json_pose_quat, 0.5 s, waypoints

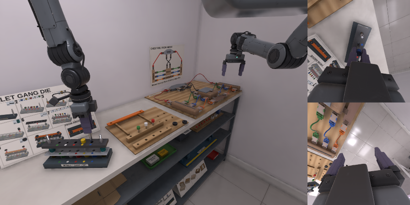R 590 -188 258, 0 0 -100, 0 -100 0, 94. L 71 541 164, 0 0 -100, -98 -19 0, 17. Base. Camera -407 239 490, 91 8 -40, 8 -100 -2
{"right": {"position": [0.590, -0.188, 0.258], "rotation": [0.000, -1.000, 0.000, 0.000], "gripper": 0.094}, "left": {"position": [0.071, 0.541, 0.164], "rotation": [0.002, -0.772, 0.636, -0.001], "gripper": 0.017}, "base": [0.000, 0.000, 0.000]}

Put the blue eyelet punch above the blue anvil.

{"left": {"position": [0.073, 0.541, 0.160], "gripper": 0.000}}
